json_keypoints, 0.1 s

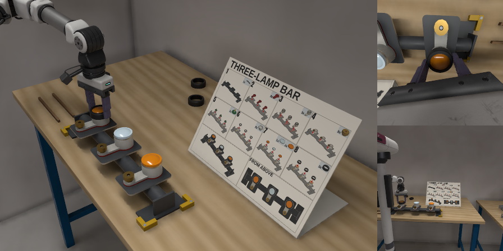R 577 -74 99, 0 -1 -100, -25 97 0, 58. Base. Camera 179 -1072 711, 50 68 -54, 80 -59 -1
{"arm": {"points": [577.7, -73.2, 218.8, 587.1, -111.5, 99.0, 567.5, -36.2, 98.6]}, "base": [0.0, 0.0, 0.000]}

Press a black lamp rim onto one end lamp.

{"arm": {"points": [577.8, -72.9, 220.8, 588.9, -118.2, 101.1, 565.8, -29.4, 100.5]}, "base": [0.2, -0.1, 0.000]}
